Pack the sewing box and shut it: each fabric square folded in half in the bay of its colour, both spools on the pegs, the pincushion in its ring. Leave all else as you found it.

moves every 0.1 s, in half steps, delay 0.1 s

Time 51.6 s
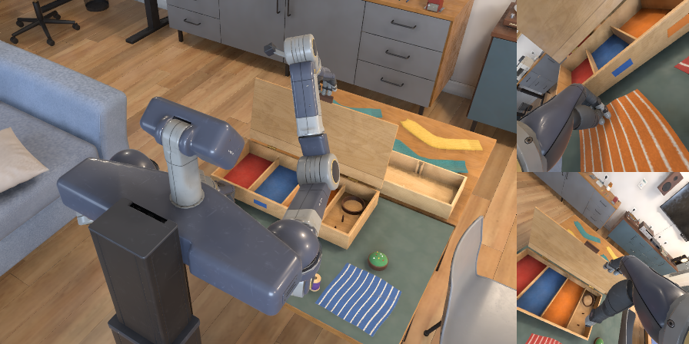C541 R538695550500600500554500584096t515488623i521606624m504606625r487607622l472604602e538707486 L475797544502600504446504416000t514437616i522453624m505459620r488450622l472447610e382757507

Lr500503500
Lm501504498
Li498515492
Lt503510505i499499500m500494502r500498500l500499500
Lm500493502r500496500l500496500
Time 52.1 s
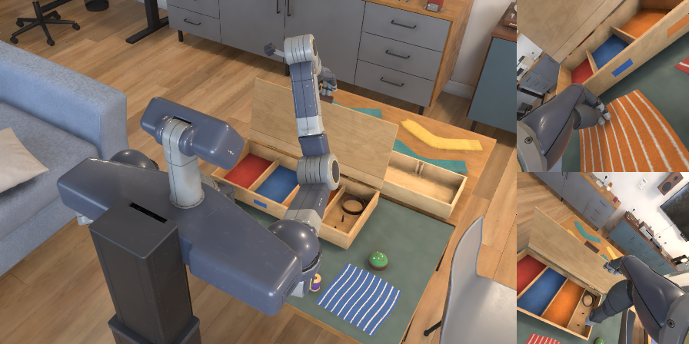C541 R538695550500600500554500584096t515488623i521606624m504606625r487607622l472604602e538707486 L475797544502600504446504416000t513435615i521456623m504460621r487453622l472451609e382757507

Lt503509504i499502499
Lt504494496i498511495m500497501
Lt505488492i498514493m500499501
Lt505488492i497514493m500499501
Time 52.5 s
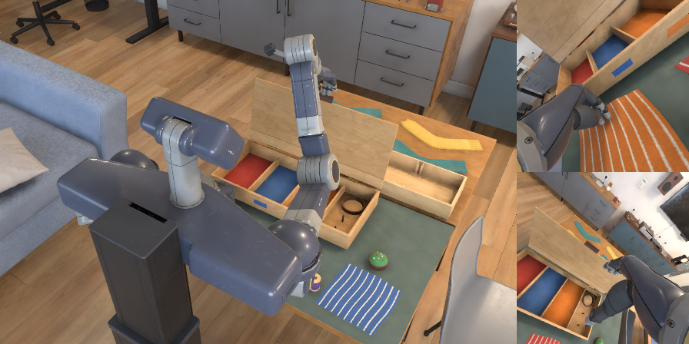C541 R538695550500600500554500584096t515488623i521606624m504606625r487607622l472604602e538707486 L475797544502600504446504416000t515435615i523456623m505460619r487449622l472447609e382757507

Lt504490493i496511494m500499501
Lt504492495i497511494m500498501
hold
Lt504491494i497511494m500499501
Lt504489492i497512494
hold
Lt504490493
Lt504492495i498512494
hold
Lm500498501
Lt505493496m500498502
Lt505492496
Lt505492495
Lt504495497i499510495m500497502
Lt504498498i499509495m500496502
Lt504496498i499511495m500497502
Lt505490493i499513493m500498501
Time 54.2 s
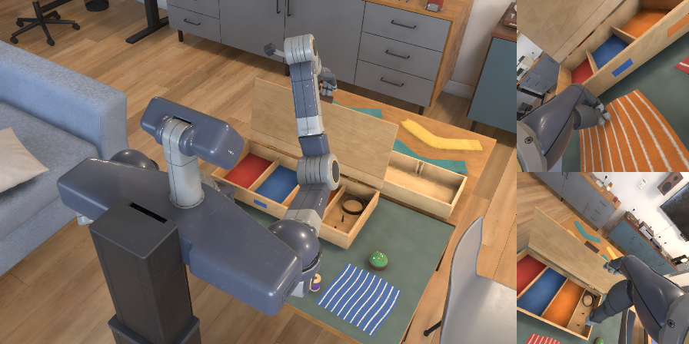C541 R538695550500600500554500584096t515488623i521606624m504606625r487607622l472604602e538707486 L475797544502600504446504416000t513435614i520456623m505461619r487449622l472447609e382757507

Lt506488492i499514492m500499501
Lt505492495i498512494m500498502
Lt505488492i498513493m500499501
Lt505489493
Lt504493496i498511495m500498502
Li498511494
Lt504495497i498511495m500497502
Lt506485489i498517490m500503499r500504500l501504500
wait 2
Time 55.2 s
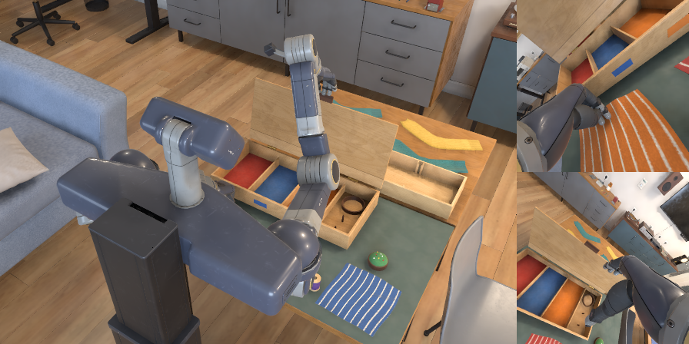C541 R538695550500600500554500584096t515488623i521606624m504606625r487607622l472604602e538707486 L475797544502600504446504416000t514434614i521455624m505460620r487449622l472447610e382757507

Lt505486490i498515492
Li498514492
Lt504495497i498509496m500497501r500496500l500497500
Lt504496497l500496500
hold
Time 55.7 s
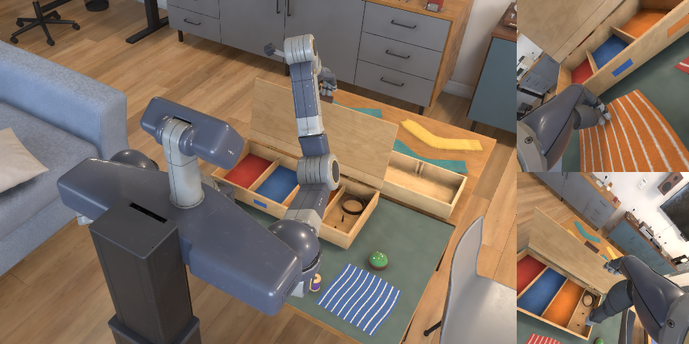C541 R538695550500600500554500584096t515488623i521606624m504606625r487607622l472604602e538707486 L475797544502600504446504416000t515434614i522455623m505460620r487451622l473450609e382757507

Lt505486490i496515491m500503499r500501500l500499500
Lm500504499r500504500l500503500
hold
Lt505487491i498514492
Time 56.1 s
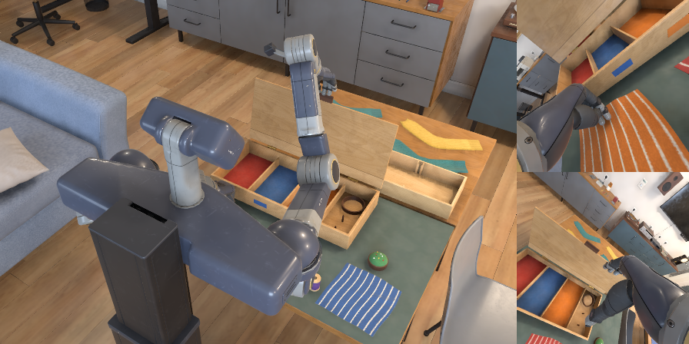C541 R538695550500600500554500584096t515488623i521606624m504606625r487607622l472604602e538707486 L475797544502600504446504416000t514433614i521457622m505460620r487452622l473449610e382757507

Lt504495498i498509496m500499501r500499500
Lt504496498i499508496m500497501r500496500l500497500
Lt503500500i498507497m500496501
Lt503503502i498506497m500495502
Lt505496497i500511494m500497501
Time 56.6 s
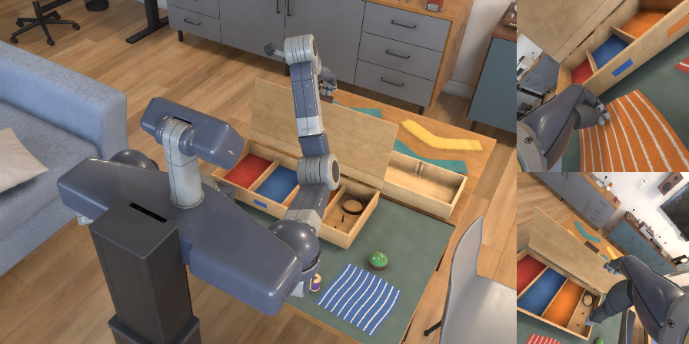C541 R538695550500600500554500584096t515488623i521606624m504606625r487607622l472604602e538707486 L475797544502600504446504416000t514433614i520455623m505460620r487451622l473449609e382757507

Lt506492495i500513493m500498501
Lt506490494i499514493m500499501
Lt506488491i499515492m500500501
L501492497t505494496i499511494m500497502r500499500l500498500
L501482497498500501500t503510505i500502499m499492504r500498500
L496478493497500502500t501532511i501485503m499484505r500489500l499489500
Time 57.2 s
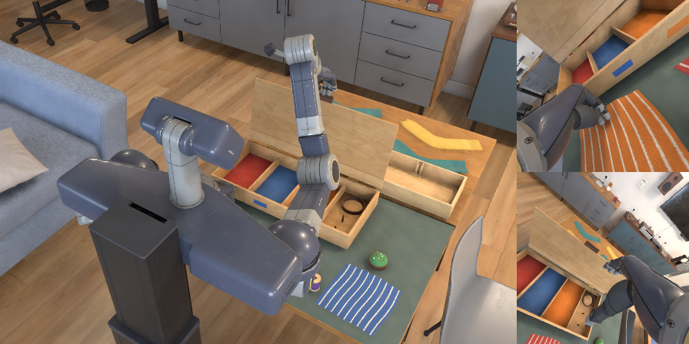C541 R538695550500600500554500584096t515488623i521606624m504606625r487607622l472604602e538707486 L474796544502600504446504416000t513433613i520456622m505460619r487449622l473447609e382757507

L491482487t501529511i501489503m499483506r500495500l500496500
L486486478t501534512i501486503m499478507r500491500l500494500
L479490468t501531512i501487504m499484508r500499500
L477494465t500537512i500481504m499480508r500494500l500493500
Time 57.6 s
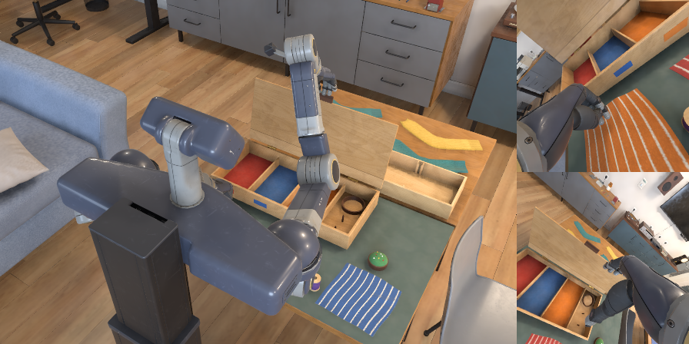C541 R538695551500600500554500584096t515488623i521606624m504606625r487607622l472604602e538707486 L473793542501600502446502416000t514434612i521455622m505460617r487441622l472440610e380756507

L478498466t501532513i501483505m499479509r500498500l500499500
L483504473t501535513i500480505m498474509r500495500l500495500
L486510478t501531513i501483505m499480510r500499500l500499500
L489512483t500538513i501481505m498475510r500496500l500495500
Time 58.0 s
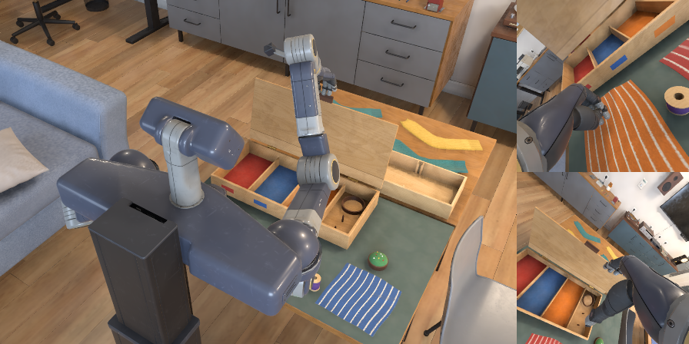C541 R538695550500600500554500584096t515488623i521606624m504606625r487607622l472604602e538707486 L468793535501600502446503416000t514434611i521455620m505460615r487436622l472435610e375755501

L491510487t499545513i502471506m498465511r500489500l501489500
Lt497554513i501464506m498459510r500482500l500482500
L500500496t498553514i501462507m499453512r500485500l500483500
Lt497556515m497454513r500487500l501489500
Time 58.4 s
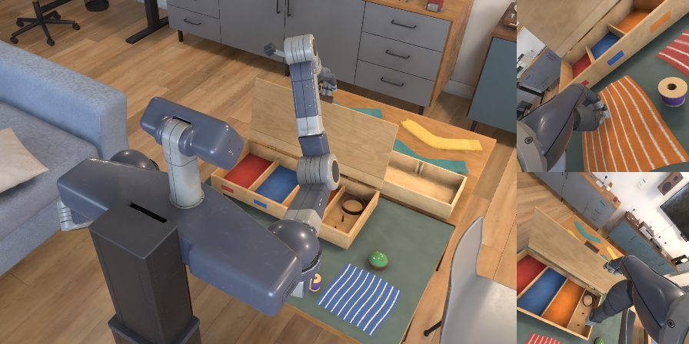C541 R538695550500600500554500584096t515488623i521606624m504606625r487607622l472604602e538707486 L466795533501600502446503416000t515434610i521454619m505460613r487425622l472423610e373754498

Li501465507m498457512
L501500497m498455513l500497499
Lm498457512
Li501466507m499455514
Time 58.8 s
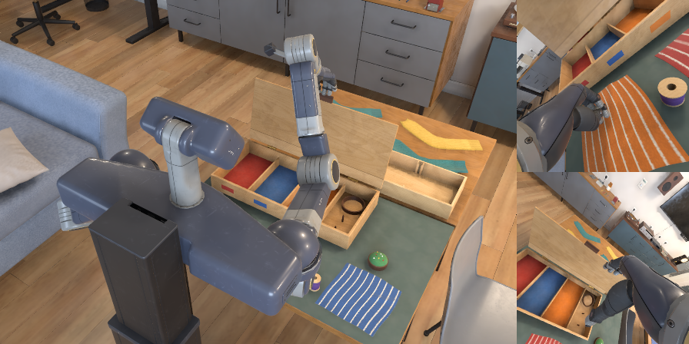C541 R538695550500600500554500584096t515488623i521606624m504606625r487607622l472604602e538707486 L466795533501600502446502416000t515434609i521453619m505459611r487413622l473412610e373754498

L500504496498500501500m498458512
L498508494
L500508496m498455514
L501506497m498457514
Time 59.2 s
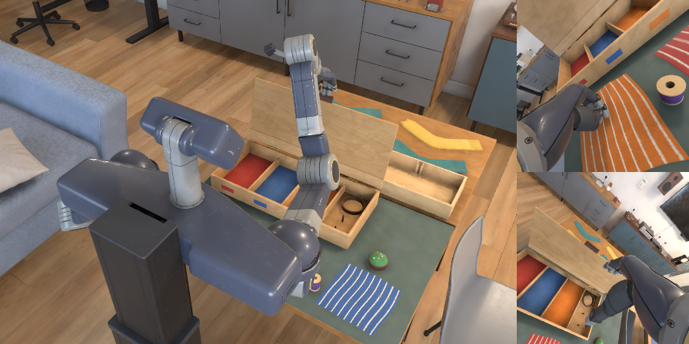C541 R538695550500600500554500584096t515488623i521606624m504606625r487607622l472604602e538707486 L466796532501600501446501416000t515434609i521453619m505459611r487412622l472410609e373754498

L501504497m498461514
L501504497m498463513
L501504497m498461514
L501504497m498463513
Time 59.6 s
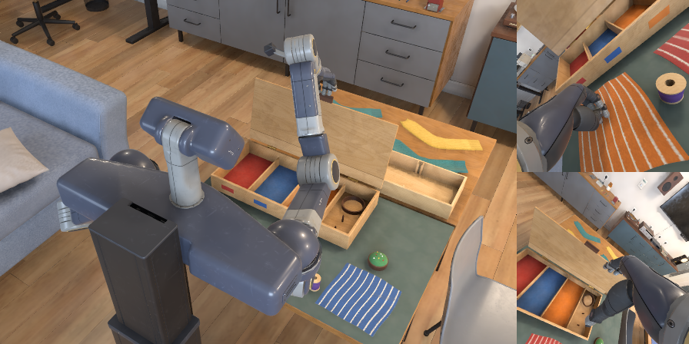C541 R538695550500600500554500584096t515488623i521606624m504606625r487607622l472604602e538707486 L466797532501600501446501416000t515434609i521453619m505459611r487412622l472410609e373755498

L499504498m498461514
L499504498m498463513
L501504497m498461514
L501504497m498463513
Lm498461514r500499500
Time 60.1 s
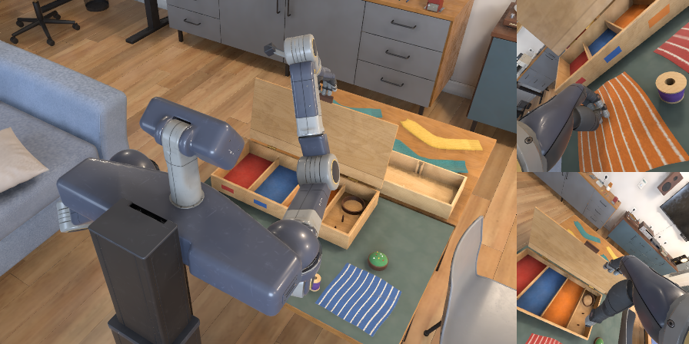C541 R538695550500600500554500584096t515488623i521606624m504606625r487607622l472604602e538707486 L466798532501600502446502416000t515434609i521453619m505459611r487413622l472410609e373755497

Lm498463513
Lm498461514
Lm498463513
Lt499538515i501481506m499480512r500517500l500520501
Lt499540514i502473506m499474512l500512500
Lt498549515i500467506m498460514r500510500l500499499
Li501469507m498461514
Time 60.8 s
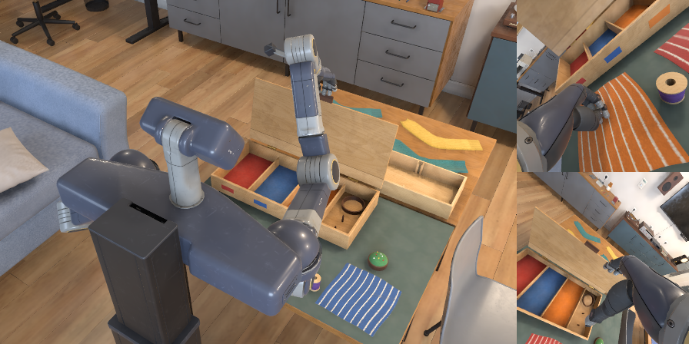C541 R538695550500600500554500584096t515488623i521606624m504606625r487607622l472604602e538707486 L466798532501600502446503416000t515434609i521454619m505459611r487416622l472422610e373755497

Lt498549515m498463512r501502499
Lm498461514r501501500
Lt499548515m498461514
Lt498549515m498464512r500501500
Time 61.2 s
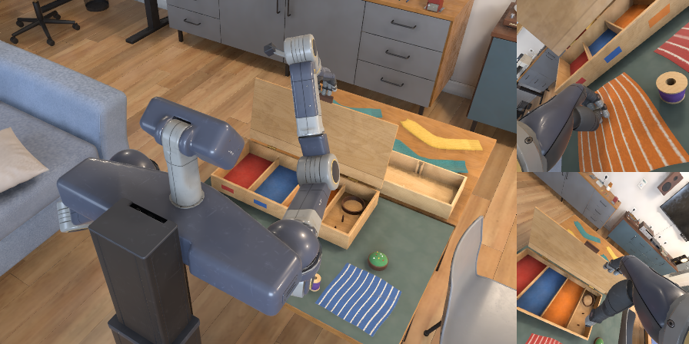C541 R538695550500600500554500584096t515488623i521606624m504606625r487607622l472604602e538707486 L466798532501600502446502416000t515434609i521453619m505458611r488419622l472414609e373755497

Lm498466513r500501500
Lm498465514r500501500
Lm498467512r501500500
Lt501541510i501473505m501479505r500499500
Lt503527503i499473502m501486502r500498500
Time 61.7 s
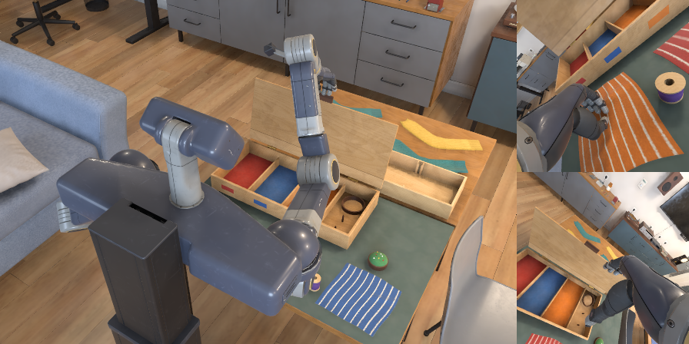C541 R538695550500600500553500584096t515488623i521606624m504606625r487607622l472604602e538707486 L466797532501600502446503416019t513466621i522437623m503427623r488419621l472414609e373755497

L499508498t503526502i498475500m501492501r499498500
L498506497t503528501i498476499m501493501r500498500
Lt503528500i499485498
L497506492t502526499i501504500m500500501
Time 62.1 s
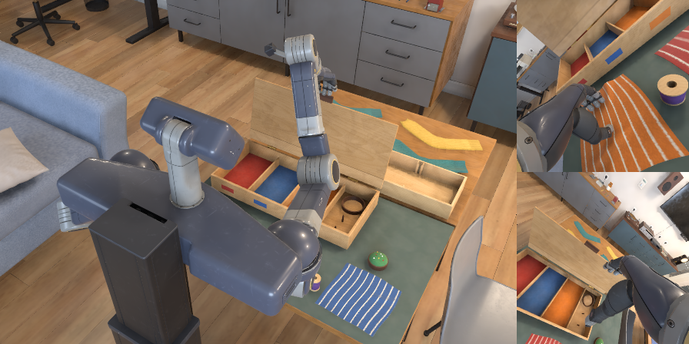C541 R538695550500600500554500584096t515488623i521606624m504606625r487607622l472604602e538707486 L466797533501600502446502416049t515478623i520412625m504415625r487417621l472414609e373755498

L497504492t502519499i501504501m500498500r500501500l501501500
Lt500500501i501507502m499500500
Lt500489500i500505501m500500499
Lt500485500i500506501m500502500
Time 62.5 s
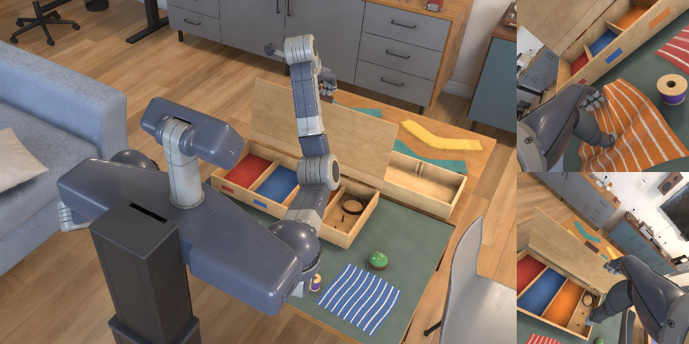C541 R538695550500600500554500584096t515488623i521606624m504606625r487607622l472604602e538707486 L466797532501600501446502416065t516493624i521410625m504415625r488417621l472415609e373755498

hold
Lt500488499i500504500m500502500r500501500l500501500
L501502502t500488499i500504500m500503500r500502500l500502500
Li500505500m500504500r500503500l500503500
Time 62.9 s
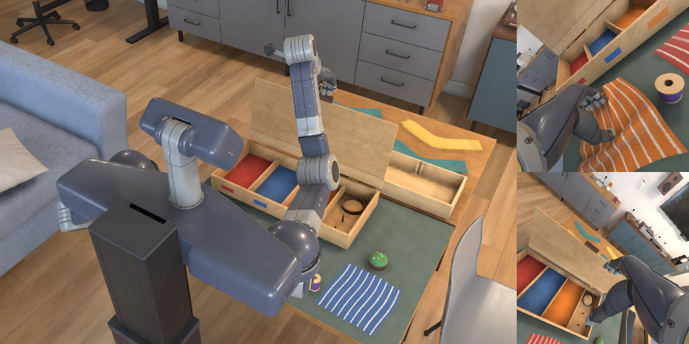C541 R538695550500600500553500584096t515488623i521606624m504606625r487607622l472604602e538707486 L466797532501600501446501416055t515485624i521415626m504416625r488417621l473415609e373755498

Lt501491499i500505500m500505500r500504500l500504500
L499504498t501492499i500506500m500505500r500505500l500504500
Lt500493499i500506499m500505500r500505500l500504500
Lt500494499i500507499m500505499r500504500l500504500
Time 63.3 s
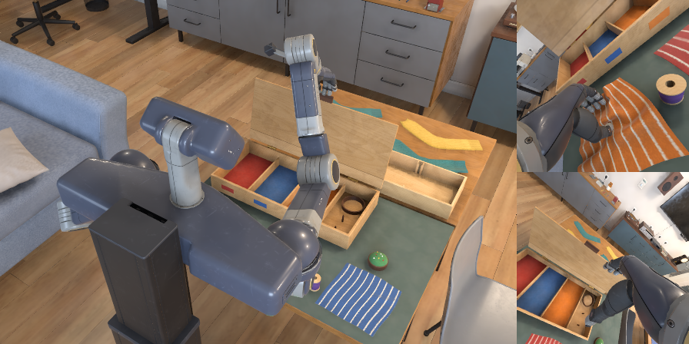C541 R538695550500600500554500584096t515488623i521606624m504606625r487607622l472604602e538707486 L466797532501600501446502416040t516475623i521418626m504421625r488422621l473420609e373755498

Lt500496499i500507499m500505499r500504500l500504500
Lt500499500r500504500l500504500
L500502496t500501501i500502500m500503500
Lt500503501r500502500l500502500
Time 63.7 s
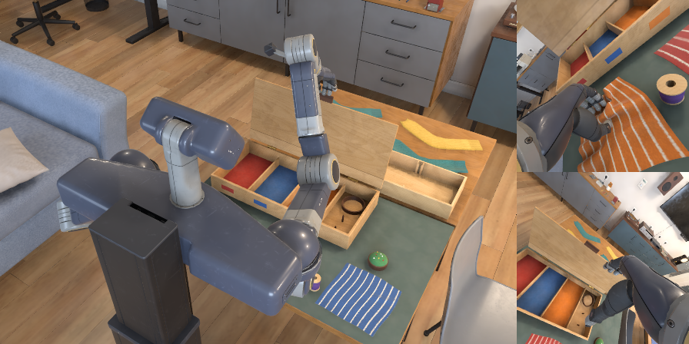C541 R538695550500600500554500584096t515488623i521606624m504606625r487607622l472604602e538707486 L466797532501600502446502416030t516470623i521423625m504426624r488427621l473425609e373755497

L501502497
L503502501t499507501i500501500m500499501r500498500l500498501
L505502504t499513501i500499500m500495501r500493500l500494500
L506502506t499516501i500496500m500492500r500490500l500493500
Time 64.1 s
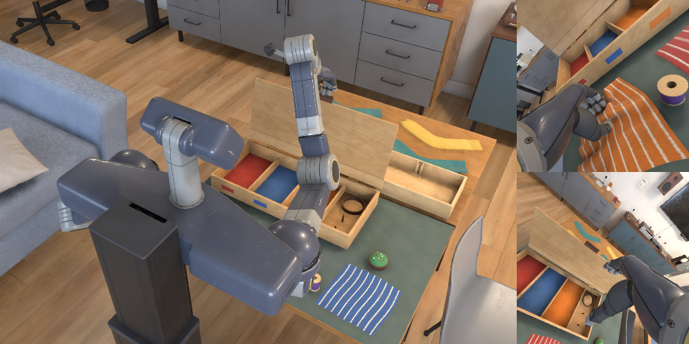C541 R538695550500600500554500584096t515488623i521606624m504606625r487607622l472604602e538707486 L466797533501600502446502416031t516471623i521424625m504427625r488429621l473426609e373755498

L505502508t500514501i500497500m500493500r500494500l500494500
L505502508t500517500i500494500m500491500r500493500l500493500
L506504506t500515500i500496500m500496500r500496500
L505504504t499517500i500495500m500496500r500495500
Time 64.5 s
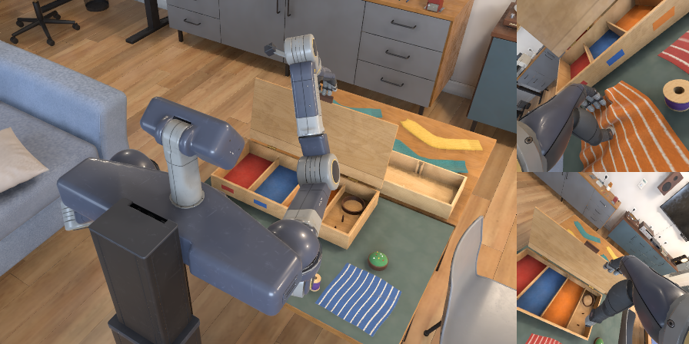C541 R538695550500600500554500584096t515488623i521606624m504606625r487607622l472604602e538707486 L468797535501600501446501416049t516483624i521420625m504419625r488419621l472417609e375755500

L504502502t500515500m500497500l500498500
Lt500513500
L499504498m500499500l500498500
Li500501500
Lt500496500i500503500m500501500r500506500l500506500
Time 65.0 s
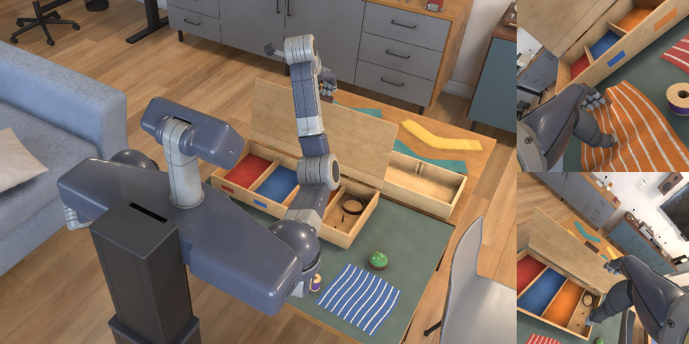C541 R538695550500600500554500584096t515488623i521606624m504606625r487607622l472604602e538707486 L469797536501600501446501416066t515496624i521415625m504415625r488415621l472412609e376756501

Lt500490500i500505500m500502500
Lt501486500i500506500m500503500
Li500505500m500504500r500503500l500502500
Lt501491500r500503500l500502500
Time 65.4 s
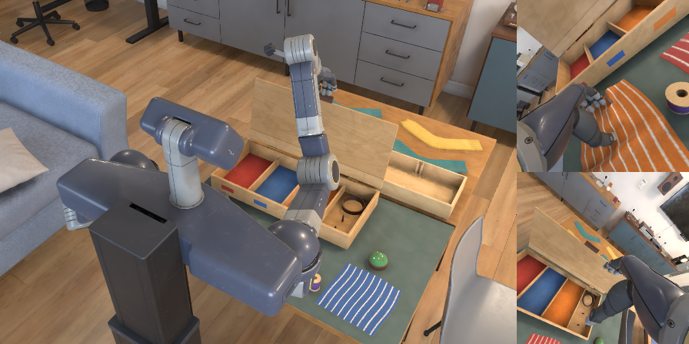C541 R538695550500600500554500584096t515488623i521606624m504606625r487607622l472604602e538707486 L468797536501600501446501416061t515493624i521419625m504415625r488420621l472419609e376756501

Lm500503500r500504500l500503500
Lt500495500l500503500
Lr500502500
Lt500495500
Lt500496500r500501500l500501500
hold
Lt500497500
hold
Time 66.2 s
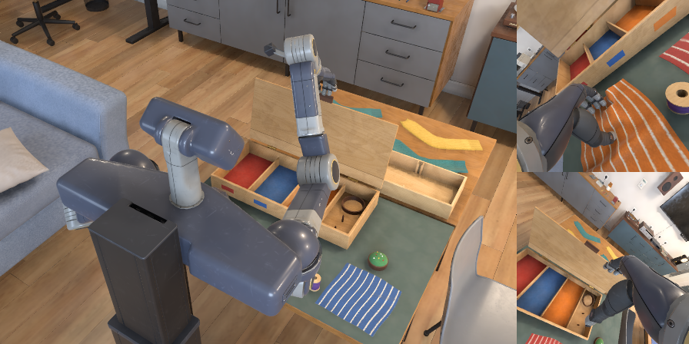C541 R538695550500600500554500584096t515488623i521606624m504606625r487607622l472604602e538707486 L468797536501600501446501416056t515492624i521422625m504419625r488425622l472423609e376756501

Li500499500
L501502502
L503502505
L505502508
L506502510
L508502509
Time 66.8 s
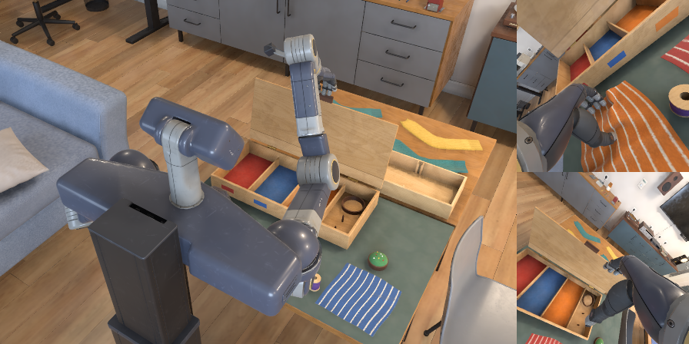C541 R538695550500600500554500584096t515488623i521606624m504606625r487607622l472604602e538707486 L469797537501600501446501416057t515493624i521422625m504420625r488425622l472423609e377756502

L507502507
L504500507
hold
L501502502
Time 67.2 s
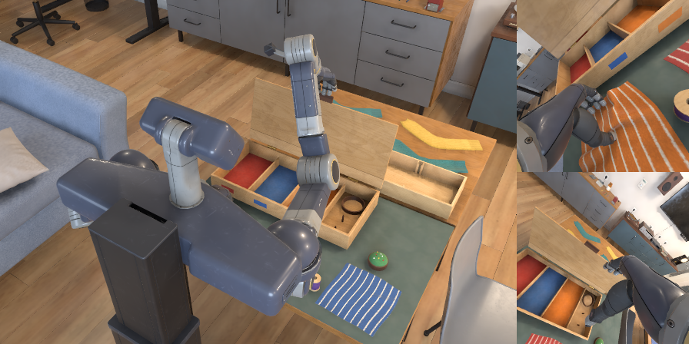C541 R538695550500600500554500584096t515488623i521606624m504606625r487607622l472604602e538707486 L470797539501600501446501416056t514492624i521422625m504420625r488425622l472423609e378757503

hold
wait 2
R496506486500496500500e536500486 L500486500
R491512470500492500500e576492470 L500472500500500500500
R487520454501490502500e593492457 L502468499t500501500i500494500m500495500r500490500l500491500
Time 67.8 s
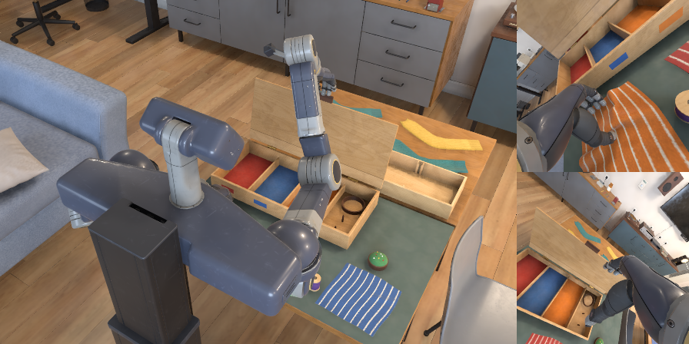C541 R537696550500600500552500585096t515488623i521606624m504606625r487607622l472604602e541707485 L470796539501600501446501416054t515490624i521421625m504420625r488425622l472423609e378757504

R478528440501486502500e585498455 L501472497500502500500r500489500l501492500
R473536436498482501500e567508460 L501482497500504500500i500495500l501494500
R471536440498482501500e553512464 L500488500500506500500t500502500m500498500l501498500e499496510
R470536443499482503500e542518469 L500492500500508500500l500498500
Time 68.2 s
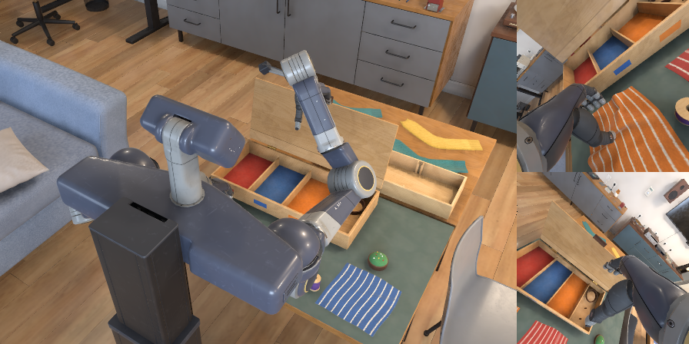C541 R533701539501600500544499590096t515488623i521606624m504606625r487607622l472604602e558706476 L470790539501600500444501417060t515491624i521416625m504416625r488415622l473415609e378754505

R472534445499482503500e535518473 L502490499500512500500l500497500
R471532447500482500500e534512471 L503490501500514500500
R472534449500482500500e536504467 L503492501500516500500i500499500r500499500
R473534453498480501500e536498463 L502494499500518500500
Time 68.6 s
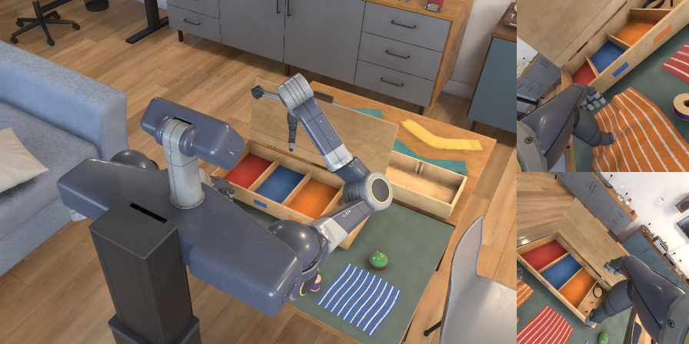C541 R527709529500600500533500594096t515488623i521606624m504606625r487607622l472604602e567710469 L471789540501600500439501421062t515492624i521415625m504415625r488414622l473412609e377752507

R473534458498480501500e536494463 L502494499500520500500m500499500l500499500
R473536458498482501500e535492461 L502496499500522500500
R476538459501482502500e532492458 L502496499502522499500t500501500
R479538459501482502500e529498460 L500496500502522499500
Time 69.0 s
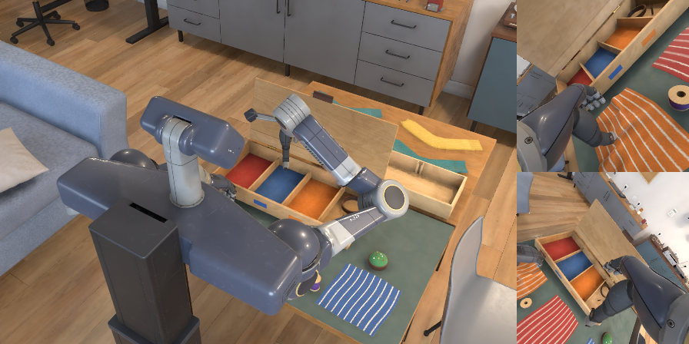C541 R521717518501600500518500598096t515488623i521606624m504606625r487607622l472604602e574708461 L471788540500600500426500432063t515492624i521414625m504414625r488414622l473411609e374747509

R478538462498480501500t500501500i500499500r500499500e523502466 L499496498500524500500i500499500r500499500
R477538467498480501500m500499500e515512476 L501496497500524500500
R474540471500480500500t501500500i500498501m500499500r500498500l500498501 L502496499500526500500
R471542473500480500500t500501501m500498500 L503496501500526500500
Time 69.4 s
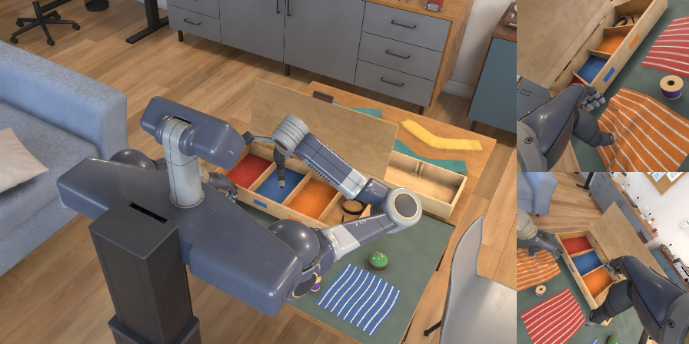C541 R516725511500600500505500600096t515489623i521605624m504606625r487606622l472604602e579709454 L471787540500600500417501445064t515493624i521414625m504414625r488413622l473411609e372741510

R466542477500478500500t500504501i500496501m500496500r500496500l500498501 L503496501500526500500m500499500
R462542482500478500500t500508502i500496501m500499500l500498501 L502498499500526500500
R455542486501478502500t500515503i500493502m500498501r500494500l500496502 L502498499500524500500
R450542489500478500500t500504500i500497500m500495500l500499501 L502498499500524500500
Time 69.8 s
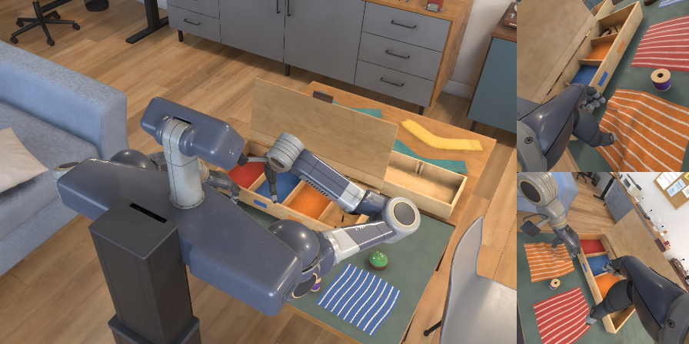C541 R508736506501600500487500599095t515492624i521601626m504603625r488602622l472602604e579716454 L472787540500600500406500465064t515493624i521413625m504413625r488413622l473411609e371736513

R447542491500478500500i500497499m500495500r500495500l500497501 L500498500500524500500
R445542495500478500500r500496500l500496502e484522520 L500498500500522500500
R444542498500476500500t500502499i500498499m500495500r500495500e482520521 L502500499500520500500
R445542500501478502500t499500499i500495500r500495500l500495502e478522521 L502500499500520500500
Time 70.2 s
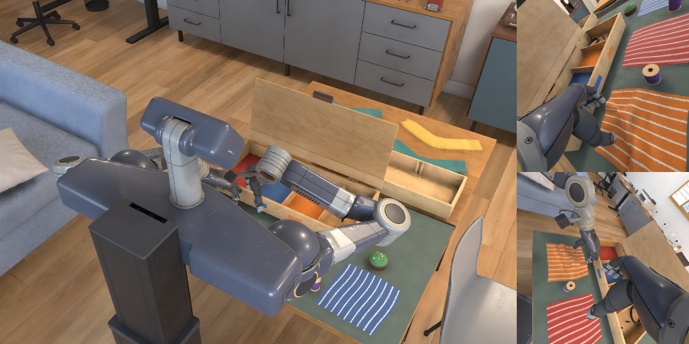C541 R497745504501600500470500595085t516498625i521596625m504599625r488596622l472598606e575722458 L472786541500600500402500482065t515493624i521413625m504413625r488413622l473411609e372733516

R444542502501478502500t500504500i500494500m500495500r500495500l501494502 L503500501500520500500
R448542505500478500500t500504500i500494500m500495500r500496500 L503500501500520500500
R451544505500480500500i500496500m500495500r500496500l500497501 L502502499500520500500
R453546509501480502500t500504500m500495500r500498500 L502502499500518500500e509498511
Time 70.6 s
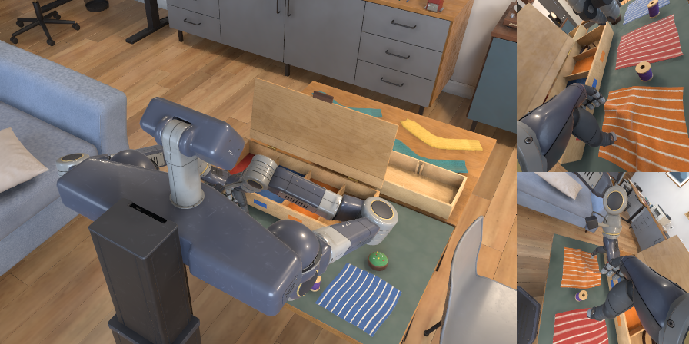C541 R485755505501600500454501589076t515501625i521590625m504593625r488590622l472591608e570726463 L472787541500600500400500497065t515493624i521413625m504413625r488413622l473411609e373733518

R455548512501480502500t500504500 L503502501500518500500e510498512
R461546513501482502500t500505500i500496500 L503502501500520500500e512500511
R465546515501484502500t500514500i500491500m500496500 L503504501500520500500e512504511
R466548514501484502500t500502500i500498500m500499500 L503506501502520499500
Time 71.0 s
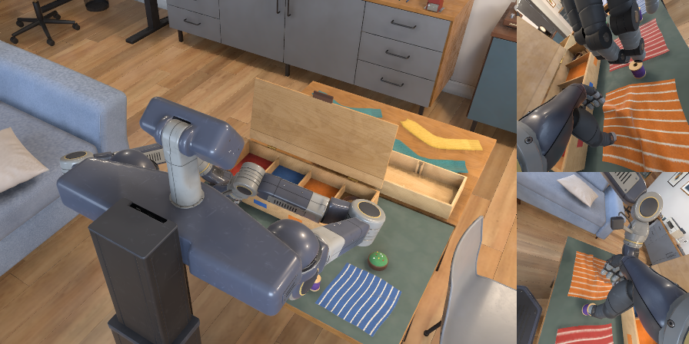C541 R476764508500600500443501582068t515505625i521588625m504588625r488588622l472590609e564732467 L473787542500600500401500510065t515493624i521413625m504413625r488413622l473411609e375733520

R466550514500484500500t500497500i500503500l501499501 L503506498500520500500
R466546514502484499500 L504504500500518500500
R465546515503484501500i500503500m500501500l501500500e475514513 L504506500500518500500
R465548515501486502500e475512513 L502508499500520500500
